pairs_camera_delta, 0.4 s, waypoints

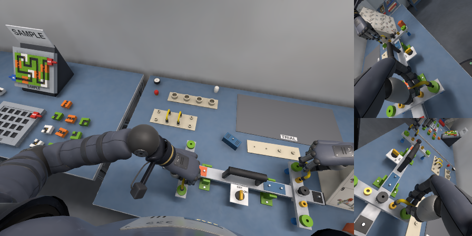R 425 161 540, -1 55 84, -98 -18 11, 3, tips 15 37 124, 23 55 125, 6 55 125, -10 42 56, -22 41 51. L 23 189 523, 0 55 84, -98 -19 12, 3, tips 15 -37 124, 23 -55 125, 6 -56 125, -11 -43 56, -22 -42 51. Base. Head 6 57. Camera 691, 0 -55 -84

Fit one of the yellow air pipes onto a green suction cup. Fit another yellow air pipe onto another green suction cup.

R: position x=+1 y=+2 z=+4 rotation rx=+0.0 ry=+0.4 rz=-0.3 grip=-3 thumb thumb_x=+1 thumb_y=+15 thumb_z=-5 index index_x=-1 index_y=-7 index_z=-3 middle middle_x=+0 middle_y=-7 middle_z=-4 ring ring_x=+0 ring_y=+0 ring_z=+0 little little_x=+1 little_y=-1 little_z=+1 | L: position x=+0 y=+0 z=+0 grip=-3 thumb thumb_x=+1 thumb_y=-13 thumb_z=-5 index index_x=-1 index_y=+7 index_z=-3 middle middle_x=+0 middle_y=+7 middle_z=-3 ring ring_x=+0 ring_y=+0 ring_z=+0 little little_x=+0 little_y=+0 little_z=+0 | base forward=+0 left=+0 turn_left=+0.0 | head pan=-0.1 tilt=+0.0
